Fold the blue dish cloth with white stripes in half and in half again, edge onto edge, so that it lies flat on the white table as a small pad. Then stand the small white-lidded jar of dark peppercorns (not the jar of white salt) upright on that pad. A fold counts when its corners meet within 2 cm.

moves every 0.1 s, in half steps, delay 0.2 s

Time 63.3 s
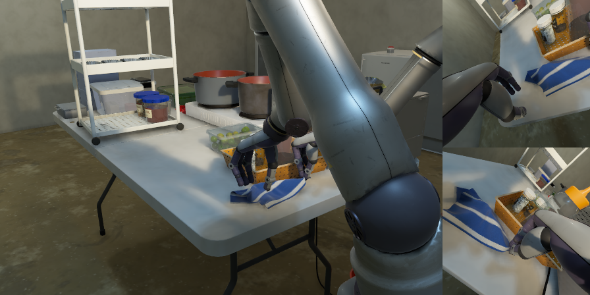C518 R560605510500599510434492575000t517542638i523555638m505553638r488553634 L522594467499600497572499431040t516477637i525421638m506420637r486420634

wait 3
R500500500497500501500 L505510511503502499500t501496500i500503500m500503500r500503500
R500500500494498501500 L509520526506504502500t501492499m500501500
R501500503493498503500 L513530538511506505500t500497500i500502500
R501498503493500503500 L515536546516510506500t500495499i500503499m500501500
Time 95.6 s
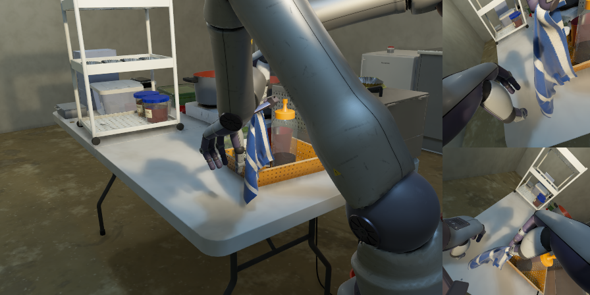C518 R524547489498600502436497577000t517542638i523555638m505553638r488553634 L504585472512599510562500421045t517480637i525418638m505418638r485417634

R488504489499480502500 L447500474493498503500t500492499i500506499m500504499
R488504489499478502500 L445500475491498503500t500504501i500498501m500500501
R486504488501474503500 L446502476491498503500i500497500
R486504486501472503500 L451502477492500504500
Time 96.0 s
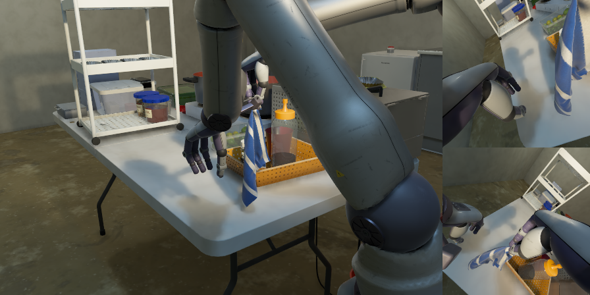C518 R521547487497600502426496567000t517542638i523555638m506553638r488553634 L493585467510599505563497422035t517473636i525423637m506420637r485418634

R484504484501472503500 L456500480492500504500m500499500
R483504486501472503500 L463500483493498503500t500501500
R483504486501470503500 L475500488496498502500
R484506484501470503500 L484500492
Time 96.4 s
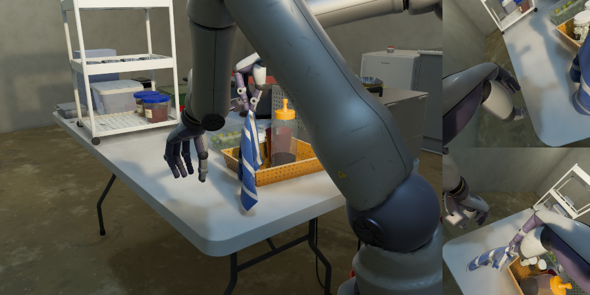C518 R518549484494600502414494550000t517542638i523555638m506553638r488553634 L483585462508600499563494423042t517477637i525419638m506419638r485418634

R484506484501472503500 L492500497499500502500
R486504486501472503500
R486504488500474500500
R486504488500476500500
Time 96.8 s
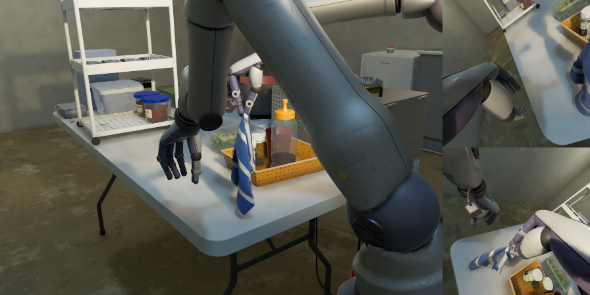C518 R514549481492600502405492530000t517542638i523555638m505553638r488553634 L480585460507600497563493423043t517478637i525419638m506418638r485418634

R489504491499480502500
R491504492501482503500
R491504492501484503500
R493502493499488502500
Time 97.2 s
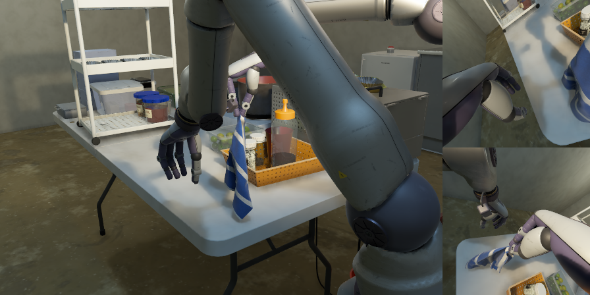C518 R511550479491600501401491513000t517542638i523555638m505553638r488553634 L480585460507600497563493423043t517478637i525419638m505418638r485418634

R497500498500492500500
R497500498500494500500
hold
hold
